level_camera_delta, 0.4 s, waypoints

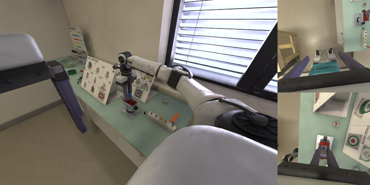R -71 428 553, 1 100 -4, 66 3 75, 23. L -163 177 81, 0 100 0, 64 0 77, 128. Base. Head -50 35. Camera 540, 0 57 82, 100 0 0

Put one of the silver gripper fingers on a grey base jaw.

R499500500503500501490 L500500500 B500500500
